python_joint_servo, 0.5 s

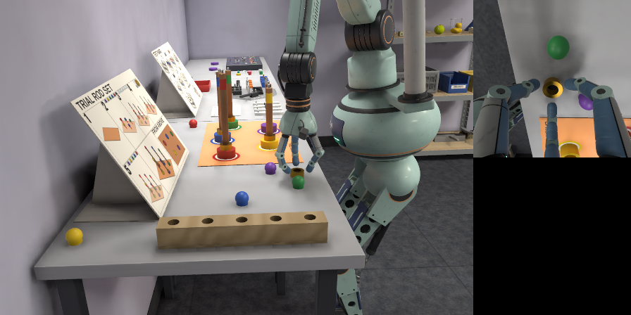R joints -50 35 121 -16 21 95, 241 325 27, -1 -1 -100, 87 -50 0, 46, tips 0 -31 146, 27 15 146, -27 15 146. Torso joints 285. Base. Camera 391 1320 433, 1 -94 -35, -100 1 -4
arm.servo_j([-0.879, 0.614, 2.105, -0.273, 0.363, 1.655])
arm.gripper.move(0.046)
arm.move_thumb(0.000, -0.031, 0.146)
arm.move_index(0.027, 0.015, 0.146)
arm.move_middle(-0.027, 0.015, 0.146)
torso.move(0.285)
base.move(0.000, 0.000, 0.000)

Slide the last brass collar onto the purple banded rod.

arm.servo_j([-0.876, 0.661, 2.096, -0.304, 0.325, 1.685])
arm.gripper.move(0.040)
arm.move_thumb(0.000, -0.030, 0.147)
arm.move_index(0.026, 0.015, 0.146)
arm.move_middle(-0.026, 0.015, 0.146)
